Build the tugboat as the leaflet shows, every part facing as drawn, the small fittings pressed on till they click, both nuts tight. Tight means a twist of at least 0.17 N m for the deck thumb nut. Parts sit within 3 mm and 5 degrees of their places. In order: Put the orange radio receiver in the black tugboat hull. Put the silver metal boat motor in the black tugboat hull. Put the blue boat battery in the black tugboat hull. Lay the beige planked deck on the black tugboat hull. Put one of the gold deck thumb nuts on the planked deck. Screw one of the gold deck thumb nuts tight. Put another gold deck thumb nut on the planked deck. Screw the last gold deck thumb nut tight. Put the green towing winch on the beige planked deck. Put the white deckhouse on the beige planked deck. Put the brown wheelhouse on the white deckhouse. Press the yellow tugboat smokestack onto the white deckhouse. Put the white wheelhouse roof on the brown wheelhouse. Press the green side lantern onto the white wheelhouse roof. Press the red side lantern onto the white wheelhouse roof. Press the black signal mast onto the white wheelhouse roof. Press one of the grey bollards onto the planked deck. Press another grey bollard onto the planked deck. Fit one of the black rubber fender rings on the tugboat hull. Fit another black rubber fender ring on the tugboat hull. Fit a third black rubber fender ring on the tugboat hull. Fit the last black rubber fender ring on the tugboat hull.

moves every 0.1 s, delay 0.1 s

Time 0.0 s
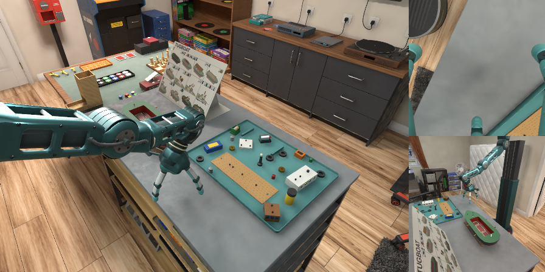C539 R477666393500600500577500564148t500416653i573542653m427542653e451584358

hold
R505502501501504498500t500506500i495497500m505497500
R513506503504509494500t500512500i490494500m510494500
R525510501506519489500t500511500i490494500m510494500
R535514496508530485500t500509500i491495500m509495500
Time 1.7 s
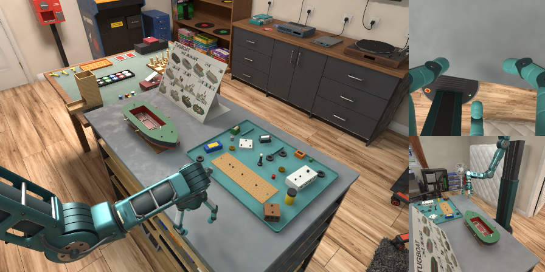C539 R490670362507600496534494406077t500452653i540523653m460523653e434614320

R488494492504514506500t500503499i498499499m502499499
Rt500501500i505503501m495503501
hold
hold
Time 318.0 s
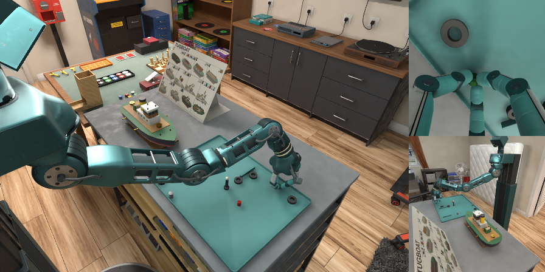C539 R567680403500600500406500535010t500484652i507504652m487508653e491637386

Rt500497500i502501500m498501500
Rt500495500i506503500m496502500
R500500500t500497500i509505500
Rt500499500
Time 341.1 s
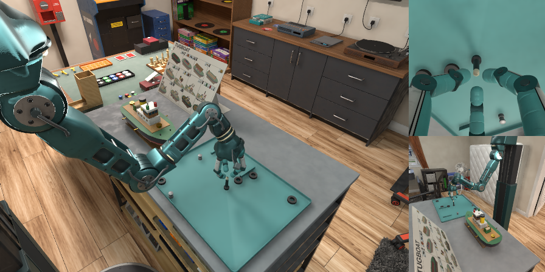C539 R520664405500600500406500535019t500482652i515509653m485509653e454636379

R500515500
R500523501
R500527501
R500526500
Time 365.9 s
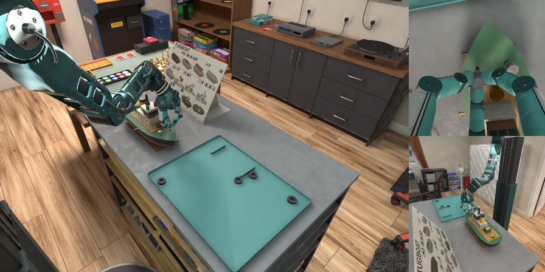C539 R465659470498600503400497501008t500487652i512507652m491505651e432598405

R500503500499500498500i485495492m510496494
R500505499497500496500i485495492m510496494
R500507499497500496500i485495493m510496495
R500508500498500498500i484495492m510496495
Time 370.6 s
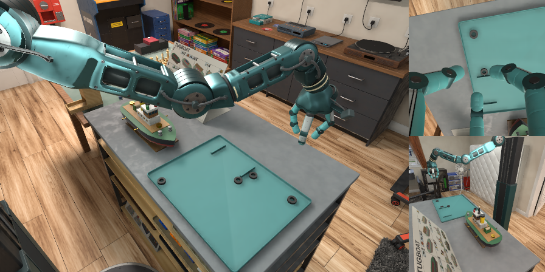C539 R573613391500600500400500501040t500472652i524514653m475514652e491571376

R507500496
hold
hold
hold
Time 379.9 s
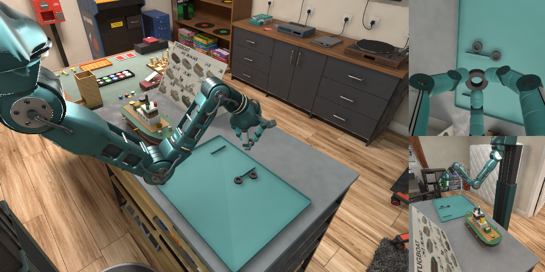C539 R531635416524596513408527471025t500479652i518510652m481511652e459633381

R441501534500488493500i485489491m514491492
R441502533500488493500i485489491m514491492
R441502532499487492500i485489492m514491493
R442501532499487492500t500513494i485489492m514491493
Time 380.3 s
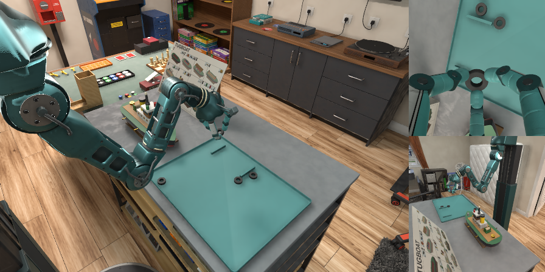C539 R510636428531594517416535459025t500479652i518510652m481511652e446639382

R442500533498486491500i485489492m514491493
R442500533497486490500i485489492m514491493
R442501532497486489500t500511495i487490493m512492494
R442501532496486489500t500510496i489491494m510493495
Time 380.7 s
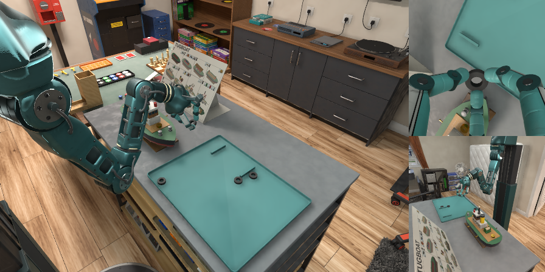C539 R486636442540589520432544442025t500479652i518510652m481511652e432642382

R442502532496485488500t500511495i487490493m512492494
R442501532496485487500t500513494i486489492m513491493
R442501532496486486500i485489492m514490493
R441501533496486485500i485489492m514490493
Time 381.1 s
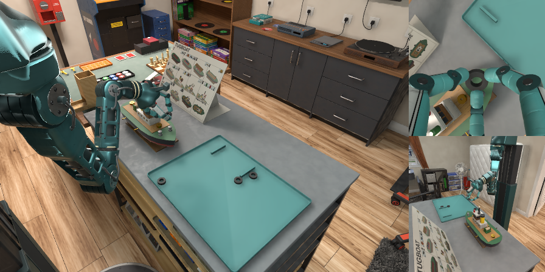C539 R459636458553581525457551426025t500479652i518510652m481511652e419643382

R441501533496486485500t500512495i487490493m512491494
R442501532496486484500t500509496i490491495m509493496
R442501532496486483500t500511496i488490494m511492495
R442502532496486482500t500512495i487489493m513491494
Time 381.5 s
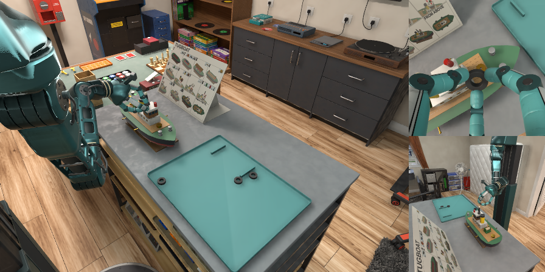C539 R438636470564571531481553417026t500479652i518510652m481511652e412642385

R442503531496487481500t500513494i485488491m514490492
R443508531497487481500i485488491m514490492
R447517528500487482500i485488492m514490493
R461536521502486485500i485488492m514490493
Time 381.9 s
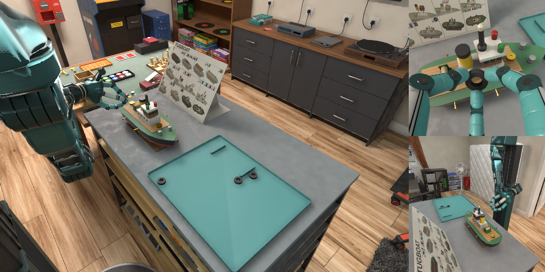C539 R414637484575553540511549413025t500479652i518510652m481511652e401638390

R476552513504487488500i485488491m514490493
R491560505504488491500i485488491m514490493
R499557501504490493500i485488491m514490493
R502543499503493495500i485488492m514490493
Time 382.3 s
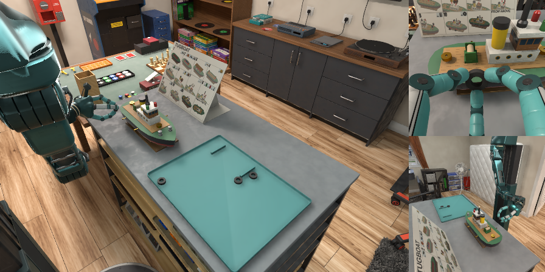C539 R402658491575535557538547421025t500479652i518510652m481511652e400639388

R501527499502496497500t500509496i490491495m509493496
R500512500i490491495m509493496
Ri490491495m509493496
Ri490491494m509493495
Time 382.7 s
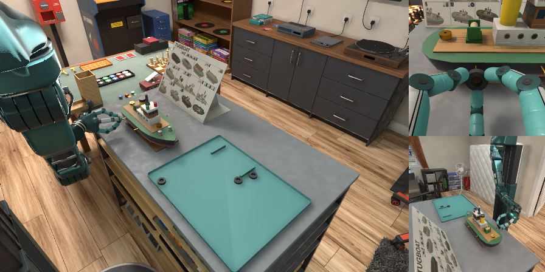C539 R402668491573530561544548424026t500479652i518510653m481511652e400639388

Rt500510496i490491494m509493495
Ri490491494m509493495
Ri490491495m509493496
Ri490491495m509493496
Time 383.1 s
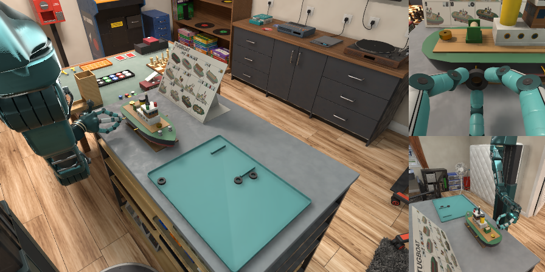C539 R402667491573531561544548424026t500479652i518510653m481511652e400639388

R501499500i490491495m509493496
Ri490491495m509493496
R501500500i490491494m509493495
Ri490491494m509493496
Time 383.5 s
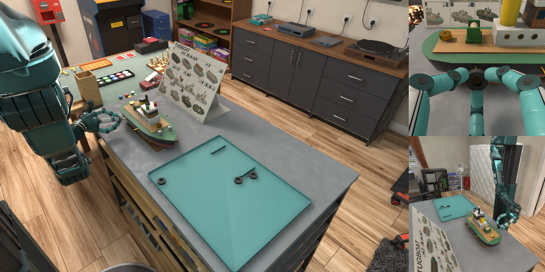C539 R403667491573531561544548424026t500479652i518510653m481511652e401639388

Ri490491494m509493496
R501500502i490491495m509493496
R504501505500501500500i490491495m509493496
R507502507i490491495m509492496
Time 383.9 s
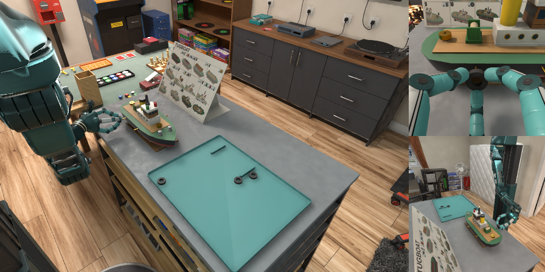C539 R403667491573531561544548424026t500479652i518510652m481511652e401639388

R509504507i490491495m509493496
R508505506i490491494m509493495
R506505505i490491494m509492495
Ri490491494m509492495
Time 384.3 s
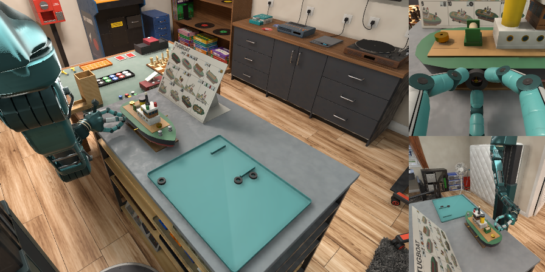C539 R406669494574531560543548423026t500479652i518510653m481511652e401638390

R501502501i491491495m508493496
R500501500t500505498i495496498m504497498
Rt500499500i500500501m500500501
Ri501500500m499500500
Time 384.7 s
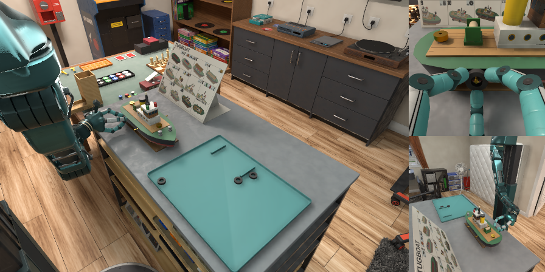C539 R407670494573531560543548423026t500479652i518511653m481511652e401638391

Rt500498500i501501500m499501500
Rt500498500i502501499m498501499
Rt500497499i503502499m497502499
Rt500496500i505503500m496502500
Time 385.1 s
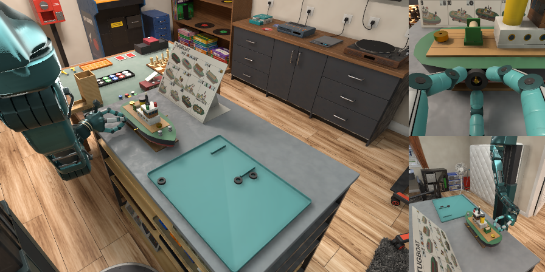C539 R407670494573531560543548423032t500475652i521512653m478512652e401638391

Ri504502500
hold
Rt500499500
R497498498
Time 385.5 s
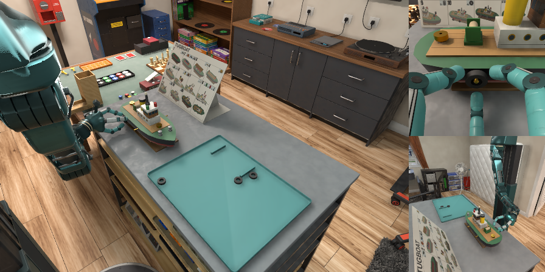C539 R407670494573531560543548423039t500472652i524514653m476514652e401638391

R493495494
R490493491
R490493491
R493495493
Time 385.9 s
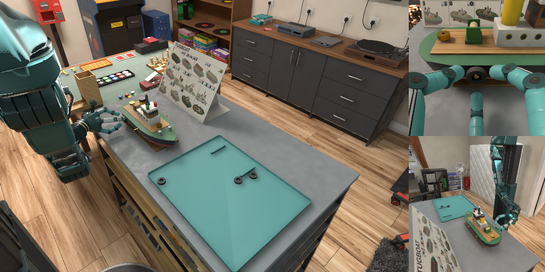C539 R404668492573531561543548423039t500472652i524514653m476514652e400638389

R497498497
hold
hold
R500500500
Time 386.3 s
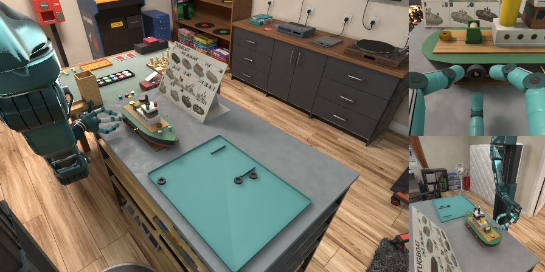C539 R402667491573531560543548423039t500472652i524514653m476514652e400639388

hold
hold
hold
R500498500499500500500
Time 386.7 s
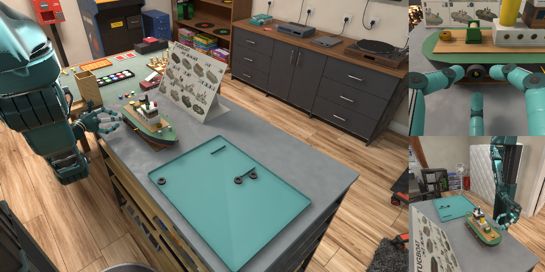C539 R402667491573531560543548423039t500472652i524514653m476514652e400639388

R500491500496500501500
R501482500493500504500
R501469500498499516500
R502457499505498529500
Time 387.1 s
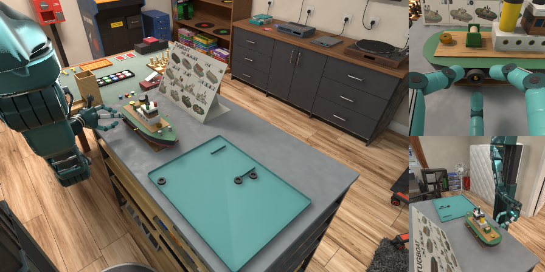C539 R402662491572538558541545421039t500472652i524514653m476514652e401639387

R504450498510497541500
R507450497510497548500
R515457493509498551500
R523468488507499552500
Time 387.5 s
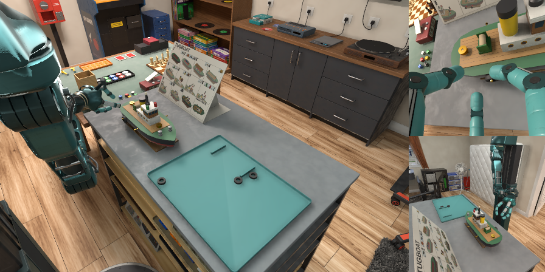C539 R405642489531566568501572430039t500472652i524514653m476514652e409643382

R533481483504500552500
R540490479502501552500
R545496475500503552500
R547499473498505551500
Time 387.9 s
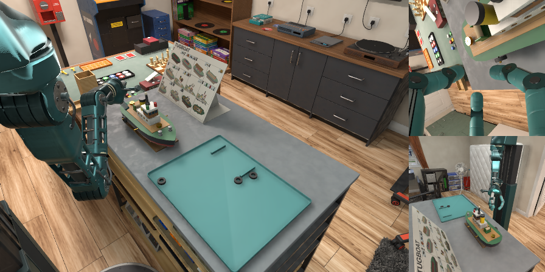C539 R417636482486568572455560434040t500472652i524514653m476514652e417645376

R547501473496507551500
R547502474494509551500
R547502474492512550500
R546501474491514549500
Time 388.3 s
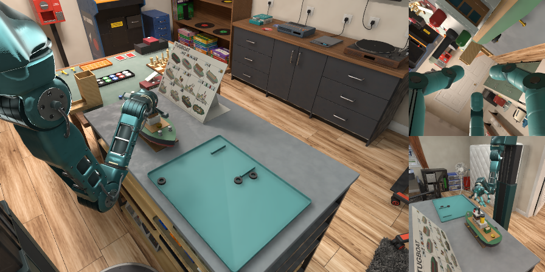C539 R438636469448544573419500442040t500472652i524514653m476514652e426646368

R546502473490516548500
R545502473489518546500
R545501472488521545500
R545501473488524544500
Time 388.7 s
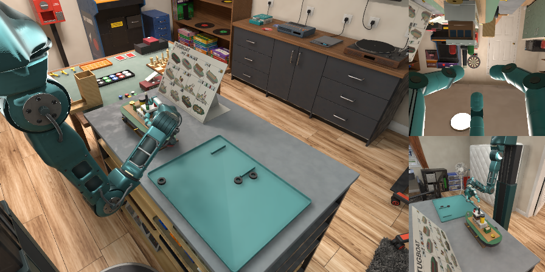C539 R454636459446519582425446463040t500472652i524514653m476514652e429646366

R545501473488526543500
R544501472488528542500
R544500472489530541500
R545500472490532540500
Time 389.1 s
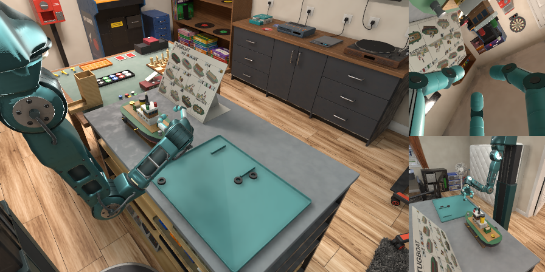C539 R476636446478507597473404500040t500472652i524514653m476514652e432646363

R545499473491534538500
R546498474492535537500
R546498474494536537500
R547499473496537536500
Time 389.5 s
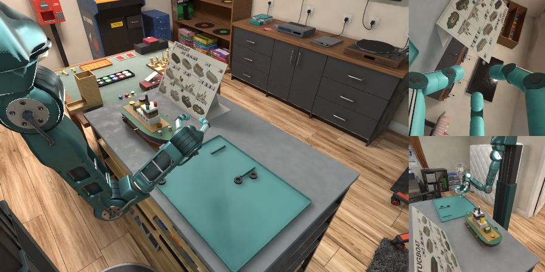C539 R493635436517515597523403511040t500472652i524514653m476514652e435646362

R547499473499539535500
R547499473502540534500
R545500475504540534500
R544503476503539536500
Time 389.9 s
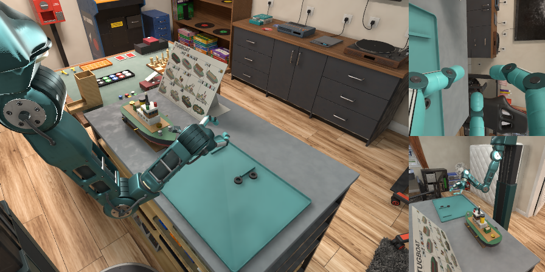C539 R514636424555533577567427484040t500472652i524514653m476514652e442644363

R539510479501537538500
R533517483499535539500
R524527489496533541500
R518535493493532542500
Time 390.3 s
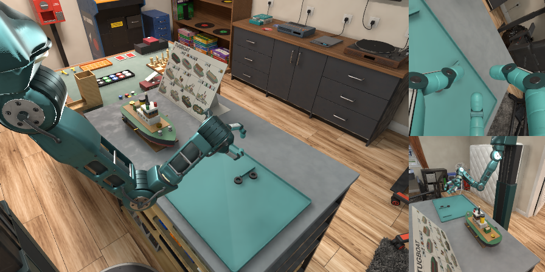C539 R529642415560565546577469444040t500472652i524514653m476514652e455639365

R511544497490532542500
R505550500489533540500
R502551502489533535500
R502547502489531529500
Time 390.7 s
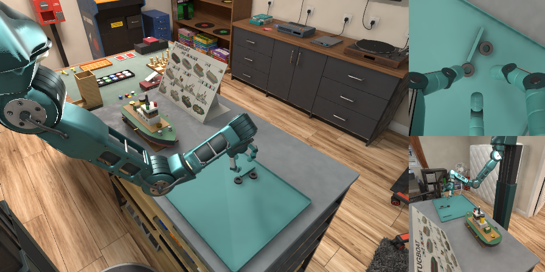C539 R532662413524596514552499414040t500472652i524514653m476514652e467631371

R501536501492522520500
R501523500495513511500
R500511500498506504500
hold
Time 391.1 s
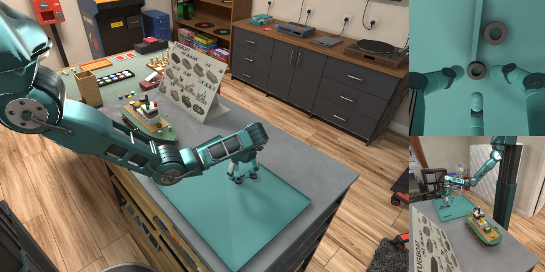C539 R532675413500600500526500403040t500472652i524514653m476514652e474625375

hold
hold
R500507499
R500513499
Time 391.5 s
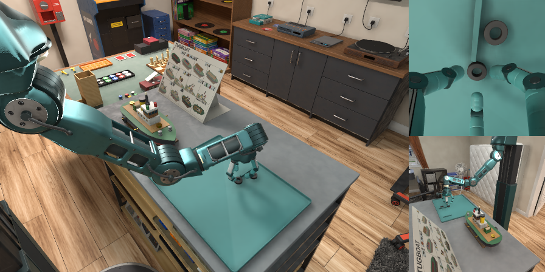C539 R532676413500600500525500403040t500472652i524514653m476514652e474625375

R499517499
R499515499
R500510500
hold
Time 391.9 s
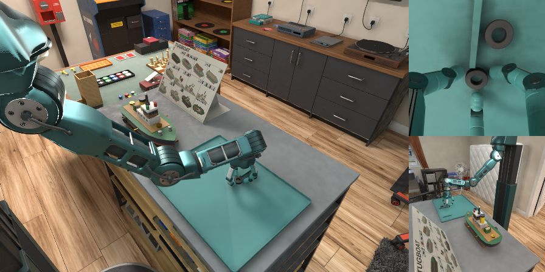C539 R532682412500600500525500403039t500472652i524514652m475514652e473625375

hold
Rt500502500i498499500m502499500
Rt500505500i496498500m507496500
Rm508495500
Rt500505500i496498500m504498500
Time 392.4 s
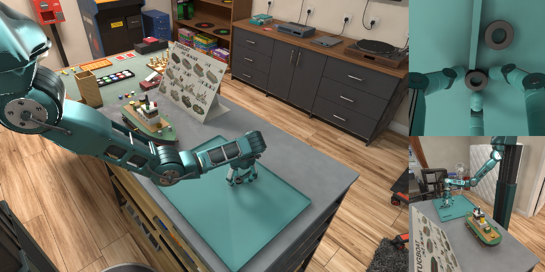C539 R532682413500600500525500403033t500475652i522513652m479512652e473625375

Rt500505500i496498500m504498500
R500501500t500499500i496498500m499500500
Rt500504498i494497497m506496497
Rt500509496i489493494m513493494
Rt500514494i484491492m518490491
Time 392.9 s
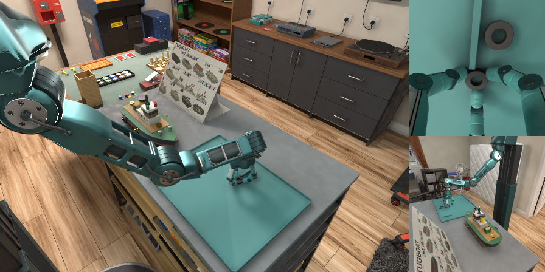C539 R532682413500600500525500403029t500476653i520511653m481511652e473625375

R500499500i486492493m515491492
R500492500m515491492
R500482500500499499500
R499465500503496495500
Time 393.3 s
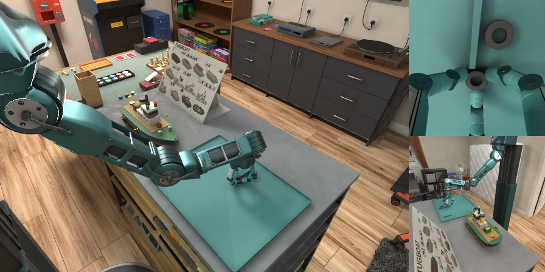C539 R532681413500600500525500403026t500477652i519511652m482510652e473625375

R496451500506492491500
R484447505508489486500
R470453512509487484500
R454472521509487484500
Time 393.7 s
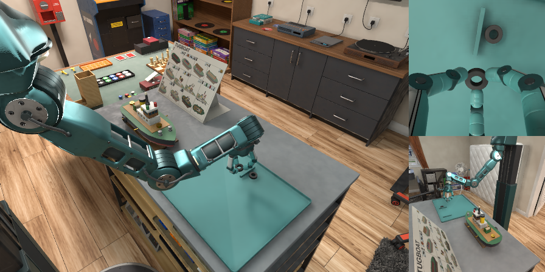C539 R530663414513599508535503406026t500477652i519511652m482510652e469629373

R443489527508488484500
R438499529508489484500
R438501529508490484500
R438501529507491485500
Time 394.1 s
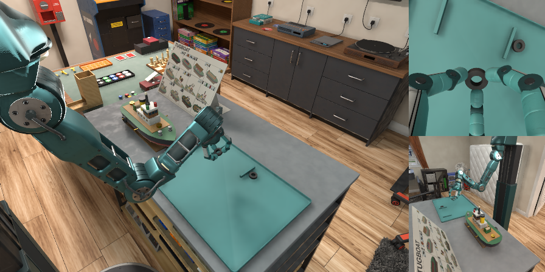C539 R509655424533591523551503414026t500477652i519511652m483510652e450640371

R439501529506491484500
R439501528506491483500
R439502528506491483500i486491492m514491492
R439502528506491483500i486491493m514491493
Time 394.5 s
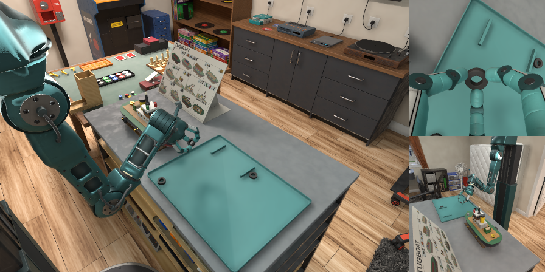C539 R481655438552577537563495422026t500477652i519511652m483510652e423647361

R439502529506491482500i486491493m514491493
R439502529506492481500t500514494i486491493m513491493
R439502529505492481500i486491493m513491493
R439502529504493481500i486491493m513491493
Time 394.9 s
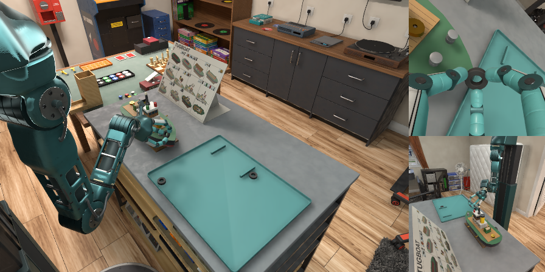C539 R459655449564560548568485428026t500477652i519511652m483510651e418647352

R439503530504493481500i486491492m513490493
R439503530503493481500i486490492m513490493
R441505528503493480500i486490492m513490493
R454518522503494480500i486490493m513490493
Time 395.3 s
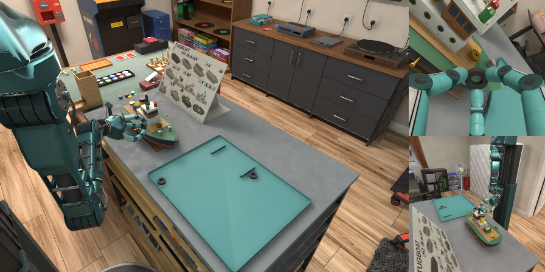C539 R434656462573538556568468434026t500477652i519511652m483510651e419647357

R470533515502495480500i486490493m513490493
R486534507501496485500i486490493m513490493
R495525501500497491500i486490492m513490493
R500513499i486490492m512490493
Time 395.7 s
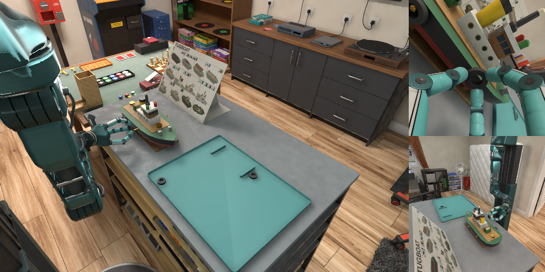C539 R420666469577516562561452437026t500477652i519511652m483510651e416647363

Ri486490492m512490493
Ri486490492m512490493
Ri486490493m512490493
R501500501i487490493m512490493
